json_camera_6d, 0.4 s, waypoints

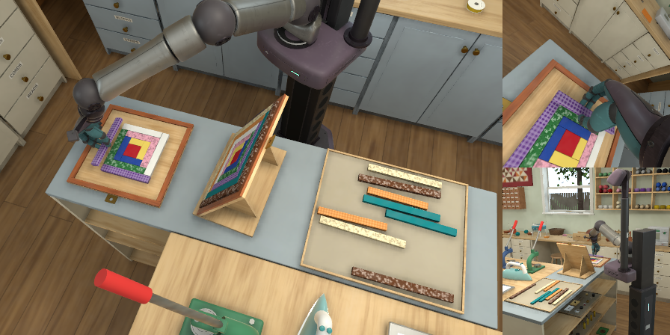R -446 -72 1105, 28 50 82, -93 -8 37, 17, tips 14 31 124, 24 63 125, 6 63 125, -10 43 56, -22 42 50. Base. Camera 1894, 1 -45 -89
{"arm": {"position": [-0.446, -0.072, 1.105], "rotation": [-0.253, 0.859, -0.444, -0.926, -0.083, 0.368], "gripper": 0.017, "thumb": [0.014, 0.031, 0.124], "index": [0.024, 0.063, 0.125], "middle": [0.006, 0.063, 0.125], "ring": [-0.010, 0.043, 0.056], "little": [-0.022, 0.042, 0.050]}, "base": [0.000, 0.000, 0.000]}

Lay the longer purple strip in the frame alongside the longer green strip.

{"arm": {"position": [-0.457, -0.072, 1.115], "rotation": [-0.256, 0.857, -0.448, -0.927, -0.086, 0.366], "gripper": 0.002, "thumb": [0.016, 0.041, 0.122], "index": [0.023, 0.058, 0.123], "middle": [0.006, 0.057, 0.123], "ring": [-0.010, 0.043, 0.055], "little": [-0.022, 0.042, 0.051]}, "base": [0.000, 0.000, 0.000]}
